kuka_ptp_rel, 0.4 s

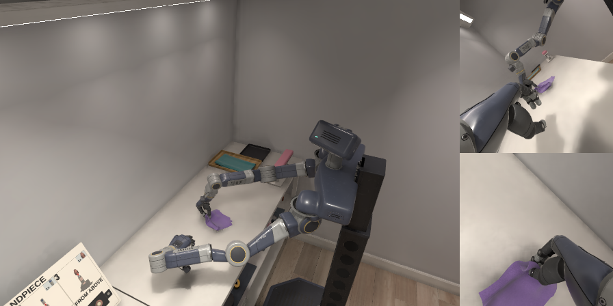R joints -14 72 -58 35 41 -79 43, 604 79 29, -34 -1 -94, 94 2 -34, 0, tips 15 35 125, 24 48 125, 6 49 126, -10 43 56, -22 42 51. L joints 43 74 -44 13 100 -114 -117, 538 372 92, 9 -47 -88, 5 88 -46, 31, tips 15 -24 125, 24 -69 125, 6 -69 125, -10 -40 66, -22 -39 59. Torso joints 525. Base. Camera -29 1184 1179, 36 -78 -51, -90 -43 2

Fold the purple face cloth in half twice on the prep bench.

R: PTP_REL {A1 0.82, A2 -0.38, A3 -0.47, A4 1.94, A5 -1.14, A6 0.73, A7 1.04}
R: GRIP(39.0)
R: SET_thumb({thumb_x -0.5, thumb_y -30.3, thumb_z 2.9})
R: SET_index({index_x 1.3, index_y 29.7, index_z 2.9})
R: SET_middle({middle_x 0.5, middle_y 28.6, middle_z 2.6})
R: SET_ring({ring_x -0.3, ring_y -2.4, ring_z 6.9})
R: SET_little({little_x 0.7, little_y -2.0, little_z 6.9})
L: GRIP(30.6)
